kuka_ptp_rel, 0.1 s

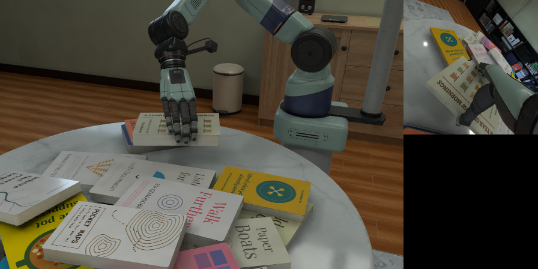R joints 7 56 76 104 -28 44 -53, 274 410 113, 0 0 -100, -54 84 0, 96, tips 15 -22 117, 21 120 115, 4 115 121, -13 111 120, -28 109 99. Camera -39 1197 505, 29 -85 -44, -94 -33 1

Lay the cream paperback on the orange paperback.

PTP_REL {A1 1.59, A2 1.22, A3 0.82, A4 -0.45, A5 -0.33, A6 2.31, A7 -2.38}
